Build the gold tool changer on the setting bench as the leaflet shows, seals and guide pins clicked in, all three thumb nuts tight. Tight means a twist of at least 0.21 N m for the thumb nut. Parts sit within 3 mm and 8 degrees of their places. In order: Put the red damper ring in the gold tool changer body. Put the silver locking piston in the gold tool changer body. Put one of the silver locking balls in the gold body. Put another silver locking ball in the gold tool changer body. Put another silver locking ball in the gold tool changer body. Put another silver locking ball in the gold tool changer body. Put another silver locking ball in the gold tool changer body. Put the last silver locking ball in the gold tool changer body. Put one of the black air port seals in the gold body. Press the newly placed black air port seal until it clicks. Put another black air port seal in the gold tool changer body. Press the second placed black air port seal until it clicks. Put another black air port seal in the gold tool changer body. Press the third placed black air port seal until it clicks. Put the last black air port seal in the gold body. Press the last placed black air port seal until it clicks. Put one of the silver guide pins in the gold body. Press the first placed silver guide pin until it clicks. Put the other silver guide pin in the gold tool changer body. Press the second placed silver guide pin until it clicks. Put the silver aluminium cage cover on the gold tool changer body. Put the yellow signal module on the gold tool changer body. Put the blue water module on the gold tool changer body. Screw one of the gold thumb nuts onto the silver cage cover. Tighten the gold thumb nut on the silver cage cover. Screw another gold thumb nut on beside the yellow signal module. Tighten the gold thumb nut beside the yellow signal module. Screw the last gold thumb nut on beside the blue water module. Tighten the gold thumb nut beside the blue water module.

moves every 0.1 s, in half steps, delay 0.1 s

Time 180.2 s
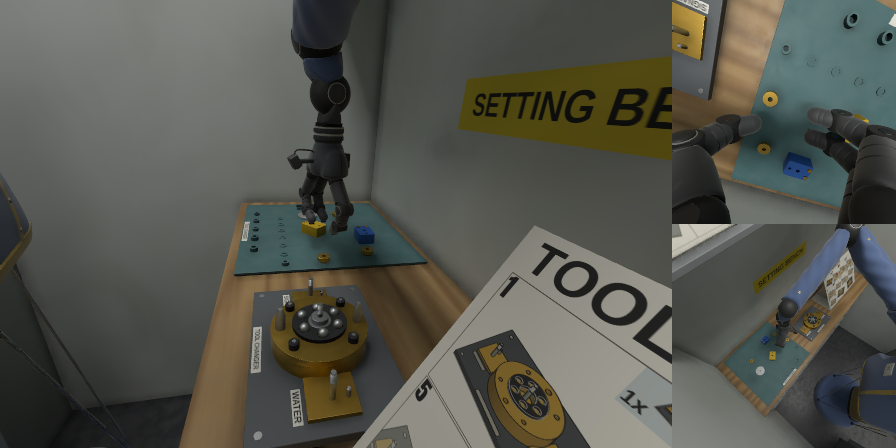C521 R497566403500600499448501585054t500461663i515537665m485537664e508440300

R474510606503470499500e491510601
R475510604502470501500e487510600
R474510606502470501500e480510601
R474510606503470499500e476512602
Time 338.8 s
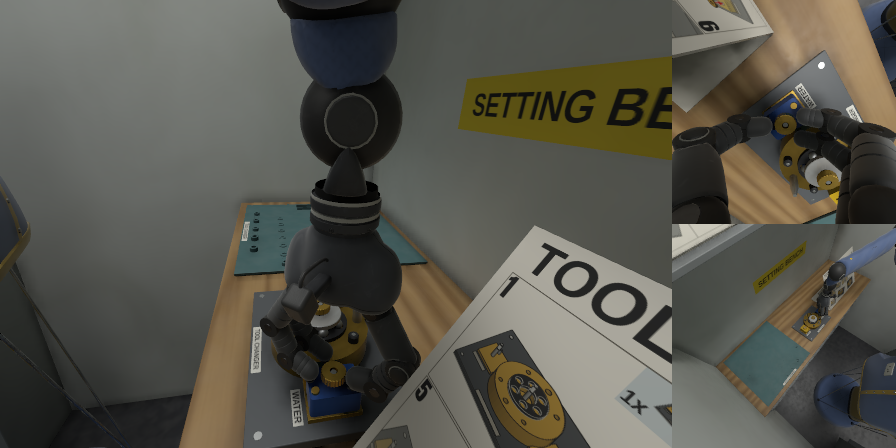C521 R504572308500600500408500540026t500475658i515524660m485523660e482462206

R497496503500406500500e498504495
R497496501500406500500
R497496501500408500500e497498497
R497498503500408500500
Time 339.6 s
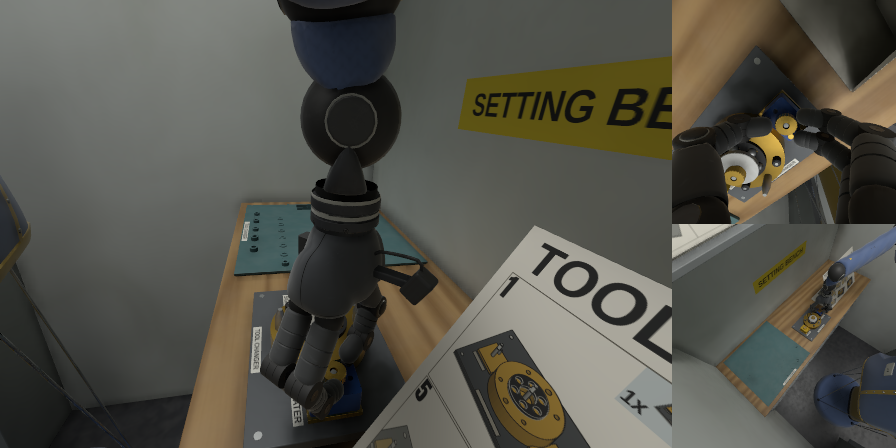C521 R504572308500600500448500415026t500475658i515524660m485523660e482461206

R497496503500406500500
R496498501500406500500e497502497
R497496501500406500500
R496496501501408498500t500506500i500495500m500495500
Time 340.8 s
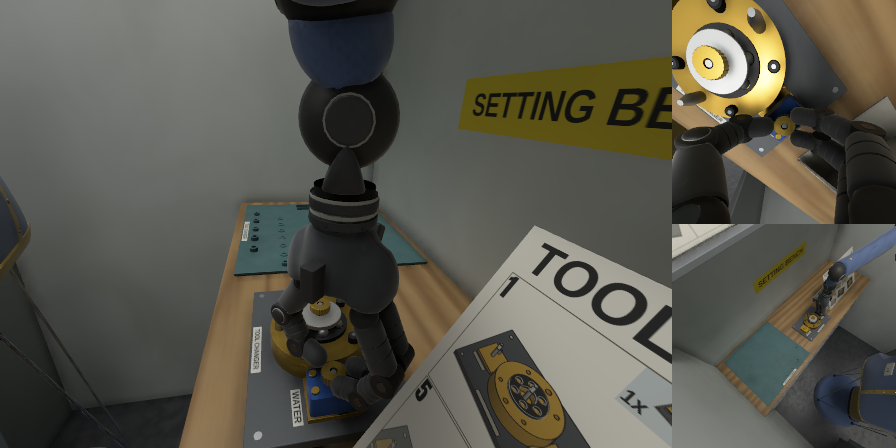C521 R504572308500600500582500443019t500477659i515517661m485519660e482459207

R497498501500572500500t500514492i500489493m500487493e499504497
R497498501500590500500t500515491i500486492m500485492
R497498501500592500500t500516491i500485492m500484492
R497498501500594500500m500483492e499510496
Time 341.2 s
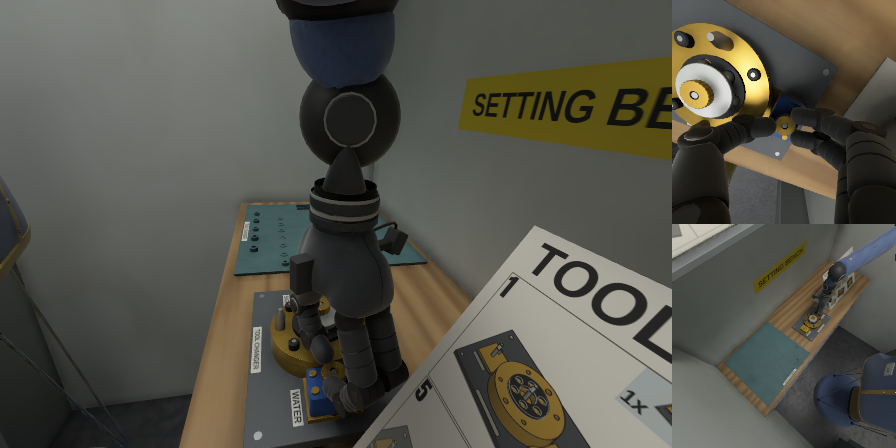C521 R504572308500600500550500413016t500479658i515517660m485519660e482459207

R497498501500592500500
R497498503500592500500e498508493
R497498503501594498500
R497498503501598498500e498508495
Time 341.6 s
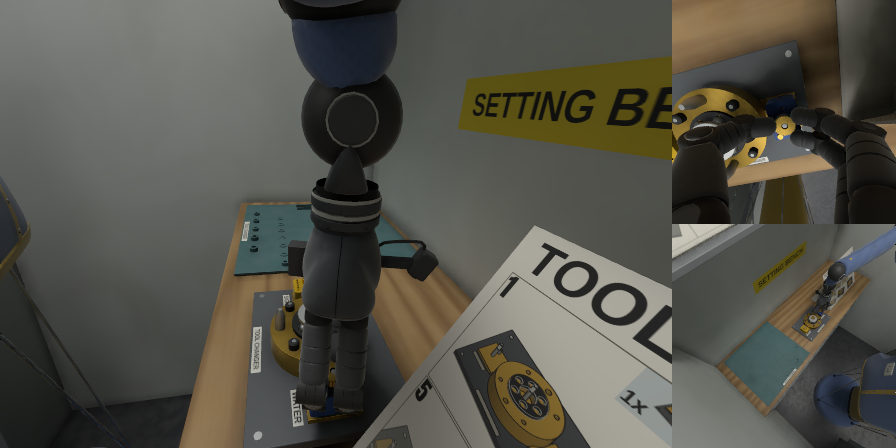C521 R504572308500600500482500402016t500479658i515517661m485519661e482460206

R497498503500598500500
R499498504500596500500e499508496
R499498504500596500500
R499498504500596500500e498508493
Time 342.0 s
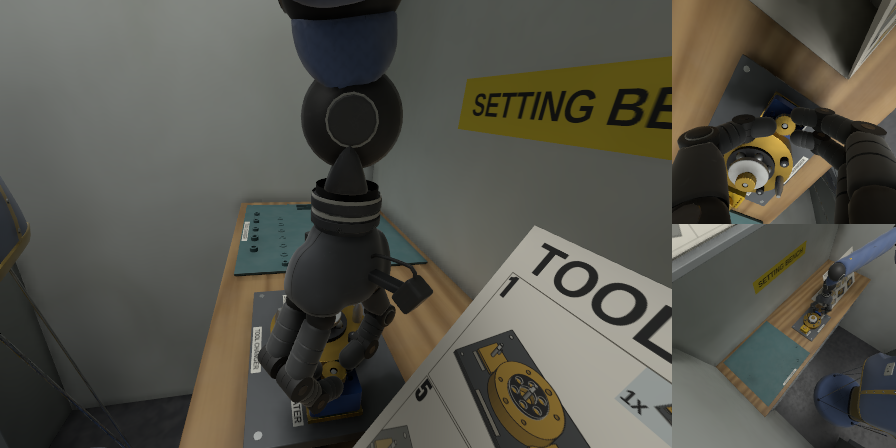C521 R504572308500600500420500440016t500479658i515517661m485519661e482461206

R499498504501596498500
R499498504501592498500e497504497
R499498502500592500500
R499498502500592500500
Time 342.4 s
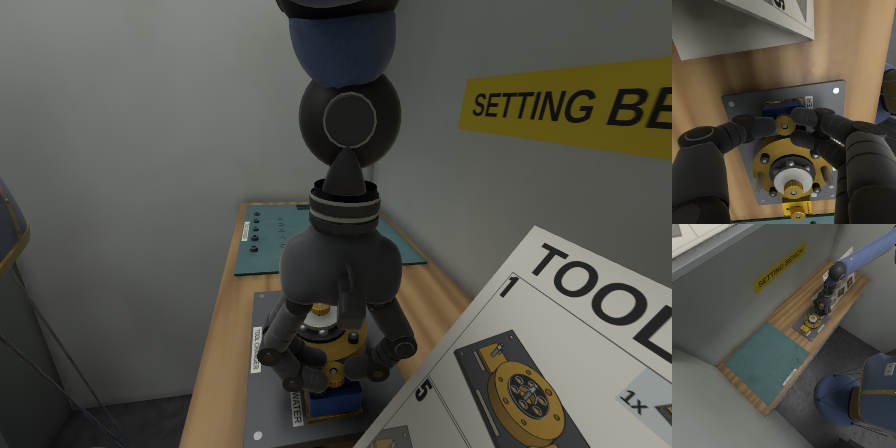C521 R504572308500600500400500507016t500479659i515517661m485519661e482462206

R499498502500594500500e499508497
R501498503500592500500
R501498503500592500500
R501498503501592498500e497504497
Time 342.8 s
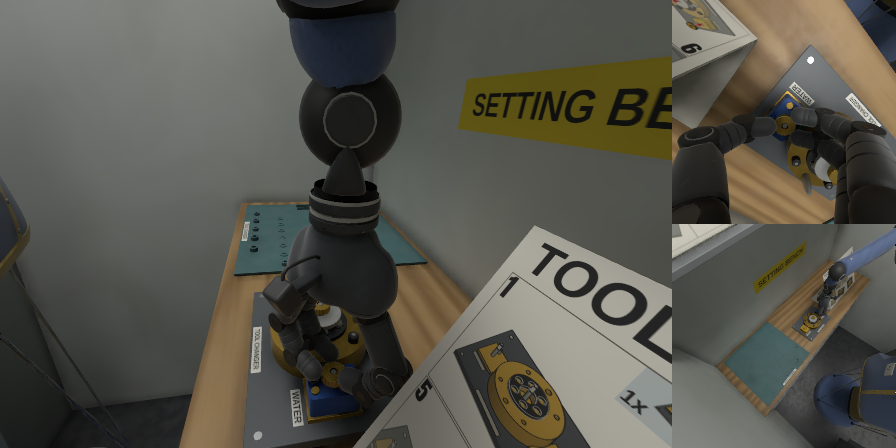C521 R504572307500600500429500570016t500479658i515517661m485519661e482463205

R501498503501592498500
R501498503500592500500
R501498503500588500500e501508498
R501498503500554500500m500483490
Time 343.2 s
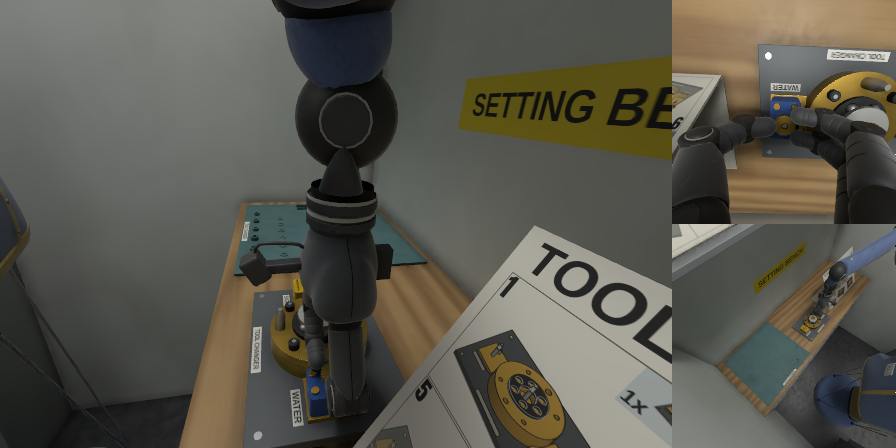C521 R503572308500600500490500600016t500479659i515517661m485519661e482463205

R502498501500520500500
hold
hold
R502498501500540500500
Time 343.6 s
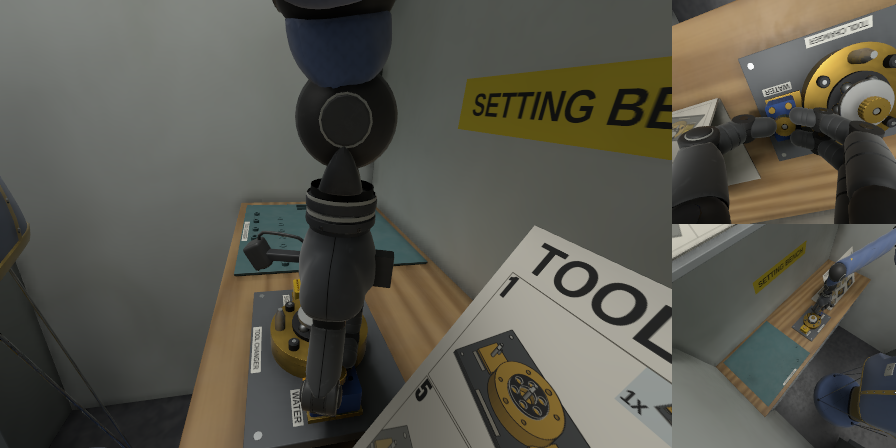C521 R503572308500600500514500599015t500480658i515515661m485519661e482463205

R502498501500576500500e498506495
R502498501501560498500
R504498499501528498500t500515492i500488492m500481489
R504498499500508500500
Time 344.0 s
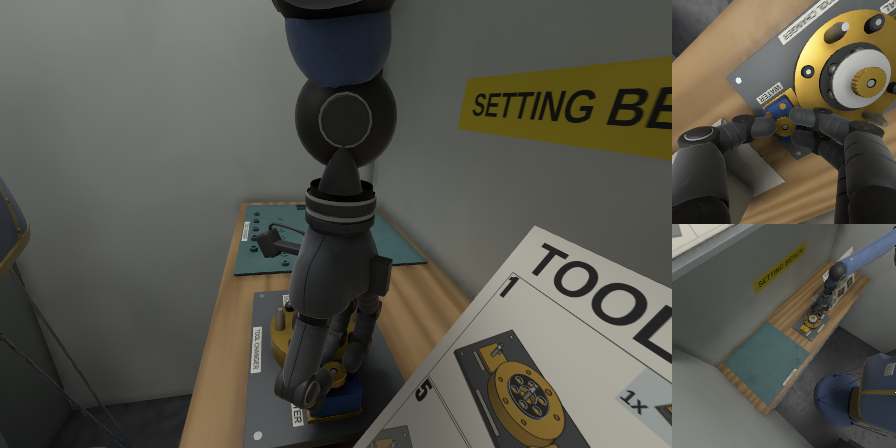C521 R503572308500600500548500588015t500480658i515515661m485520661e482463205

hold
Rt500513494i500490494m500483491
Rt500505498i500496498m500492497
Rt500499500i500501500m500501500
Rt500498500i500502500m500502500
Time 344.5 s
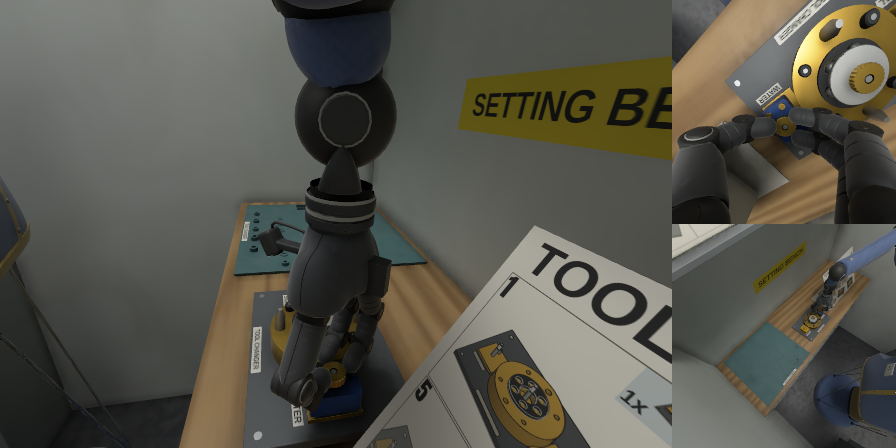C521 R503572308500600500550500587015t500480658i515515661m485520661e482463205

Rt500497500i500504500m500504500
Rt500495500i500506500m500505500
Rt500495501i500511500m500503500
Rt500498501i500512500m500501499
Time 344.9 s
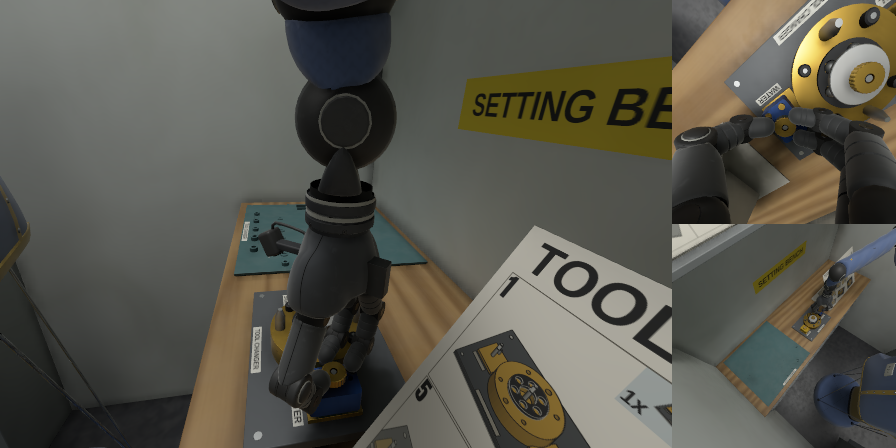C521 R503573308500600500550500586020t500477658i515515660m485523661e482464205

Rt500500501i500513501m500499499
Ri500504500
Ri500499500
Ri500497500
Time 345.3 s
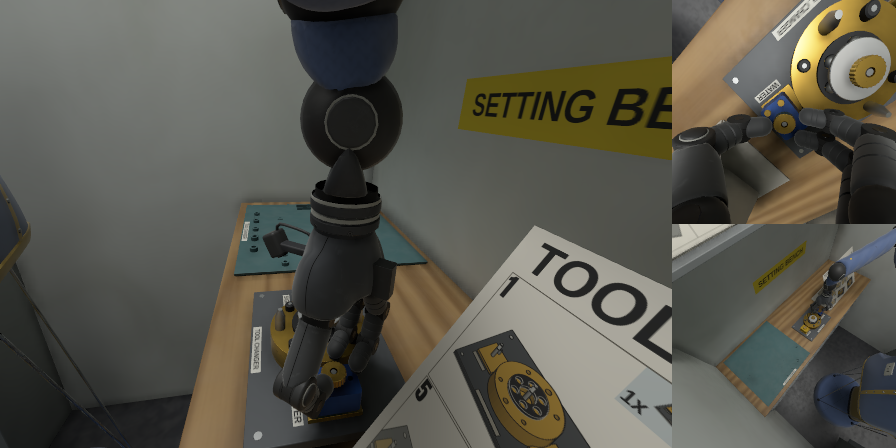C521 R504573308500600500551500586029t500475659i515527660m485524661e482464205

Ri500497500
hold
hold
R497480501t500493500i500507500m500507500
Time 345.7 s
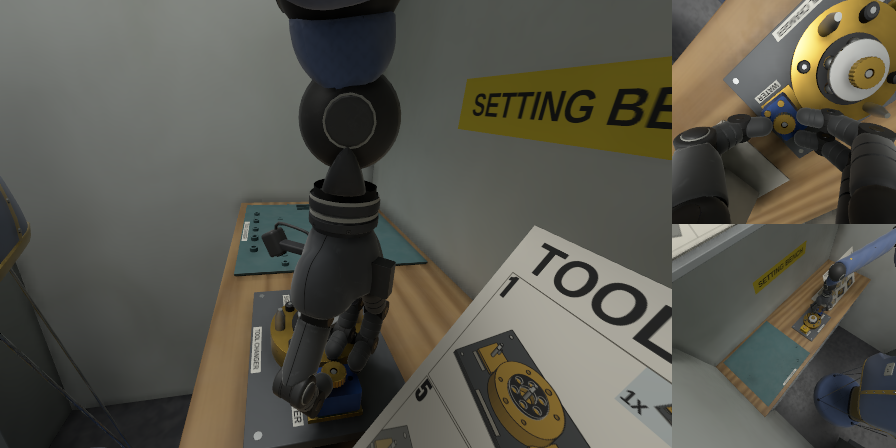C521 R504572308500600500551500586027t500475659i515524660m485524661e482463205

R496460501t500491500i500509500m500509500
R496436501
R493420502e485474494
R486416503t500499500e482456498
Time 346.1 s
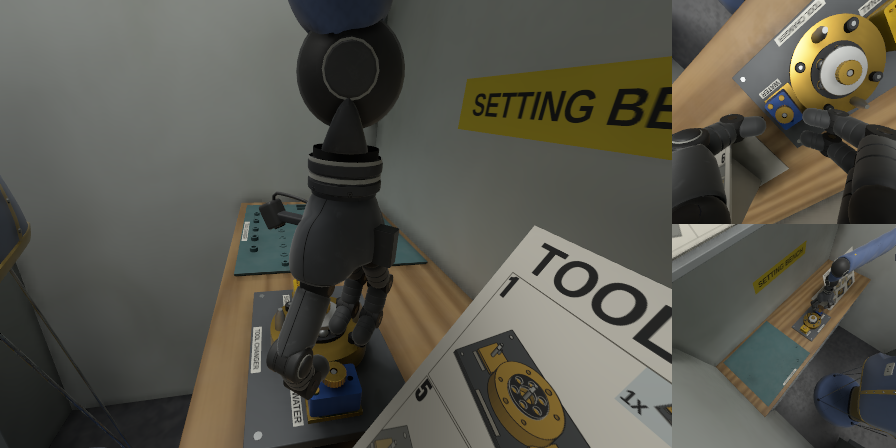C521 R503562308500600500551499586043t500466659i515532660m485532661e481462204

R476418506e478446501
R461432509e480452501
R446452512e485466501
R452472510
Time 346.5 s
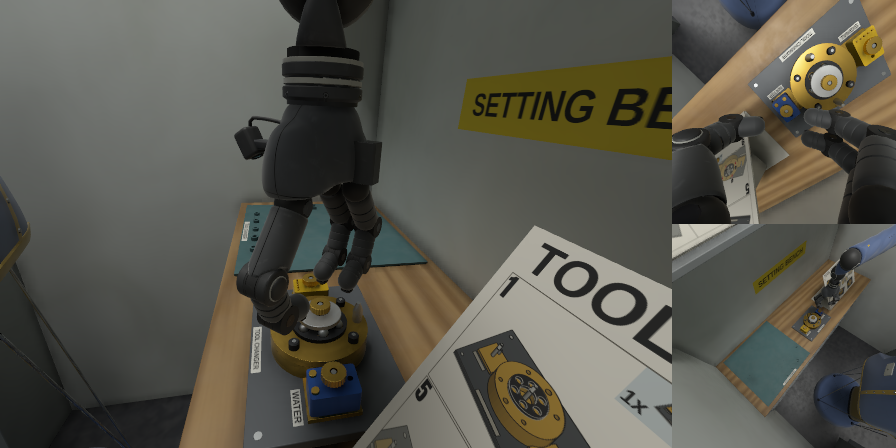C521 R497547309501600500551499586044t500466659i515532660m485533661e477451204

R468488507
R483496505
R493500502
hold
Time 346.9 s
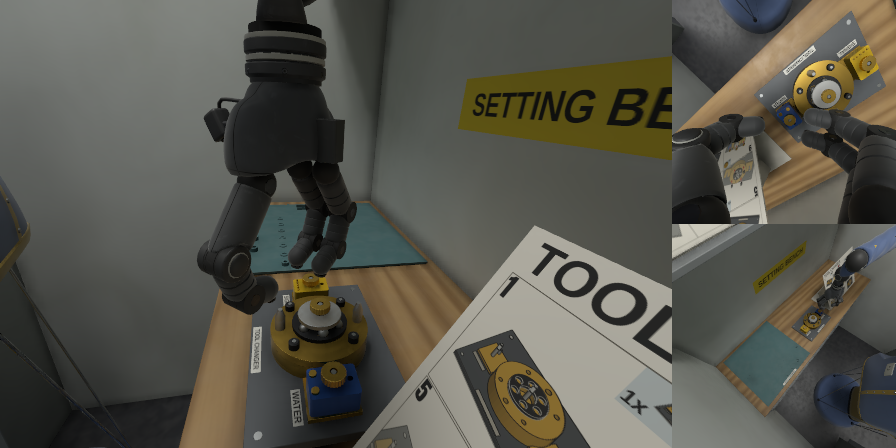C521 R492545310501600500551500586044t500466659i515533660m485533661e476448205

hold
hold
hold
hold
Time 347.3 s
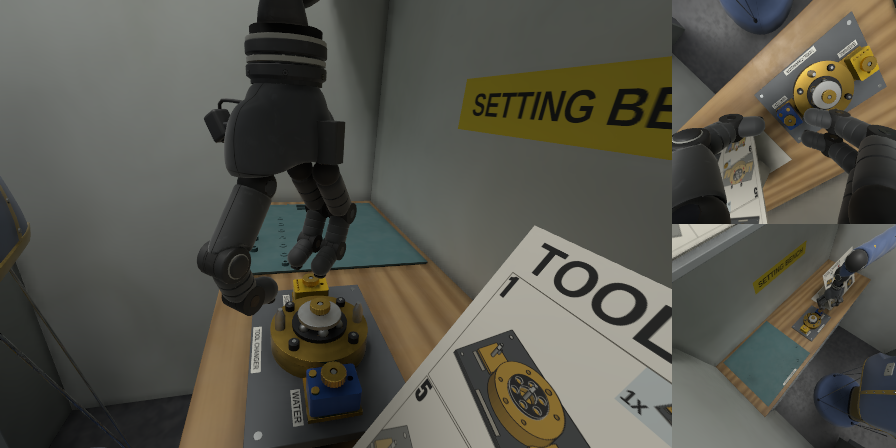C521 R492545310500600500551500586044t500466659i515533660m485533661e476448204

hold
hold
hold
hold
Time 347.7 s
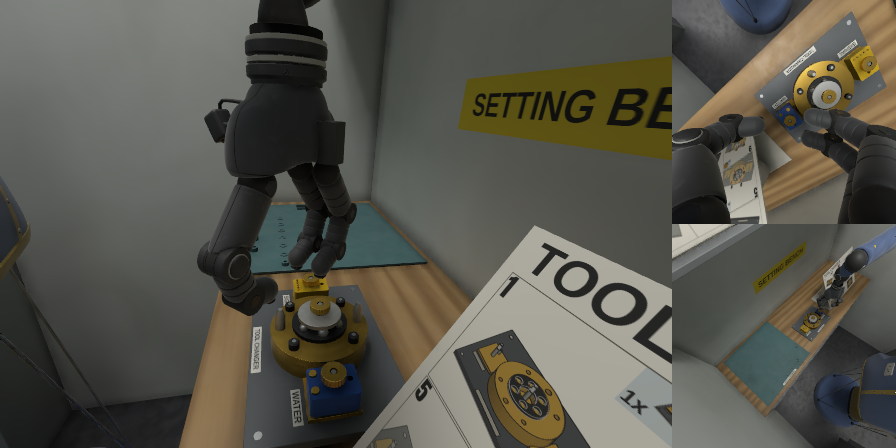C521 R492545310500600500551500586044t500466659i515533660m485533661e476448205

done
